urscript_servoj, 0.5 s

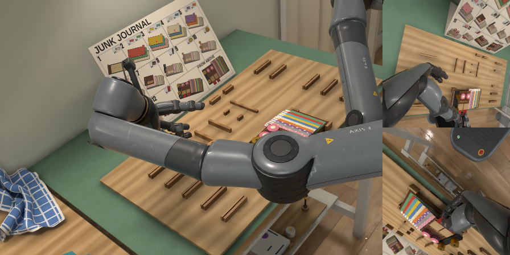R joints 101 12 -96 112 -125 95 132, 388 58 850, 98 -14 -13, -13 0 -99, 0, tips 17 41 123, 24 54 124, 6 53 124, -13 41 60. L joints 69 56 -55 42 -62 101 -140, 612 227 986, -58 -74 -34, -51 1 86, 83, tips 17 3 123, 28 -96 125, 6 -97 125, -13 -40 67. Torso joints 561. Base. Camera 117 865 1581, 49 -63 -61, -84 -52 -14
servoj([1.7601, 0.2072, -1.6733, 1.9471, -2.1860, 1.6521, 2.3120]) # right
rq_move(255) # right
set_thumb([0.017, 0.041, 0.123]) # right
set_index([0.024, 0.054, 0.124]) # right
set_middle([0.006, 0.053, 0.124]) # right
set_ring([-0.013, 0.041, 0.060]) # right
servoj([1.1960, 0.9729, -0.9649, 0.7394, -1.0844, 1.7631, -2.4487]) # left
rq_move(34) # left
set_thumb([0.017, 0.003, 0.123]) # left
set_index([0.028, -0.096, 0.125]) # left
set_middle([0.006, -0.097, 0.125]) # left
set_ring([-0.013, -0.040, 0.067]) # left
set_torso([0.561])
set_base([0.000, 0.000, 0.0000])

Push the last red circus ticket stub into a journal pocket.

servoj([1.7596, 0.2174, -1.6764, 1.9428, -2.1892, 1.6417, 2.3014]) # right
set_thumb([0.019, 0.052, 0.119]) # right
set_index([0.024, 0.048, 0.122]) # right
set_middle([0.006, 0.049, 0.122]) # right
set_ring([-0.013, 0.042, 0.057]) # right
rq_move(36) # left
set_index([0.028, -0.095, 0.125]) # left
set_base([0.000, 0.000, -0.0003])
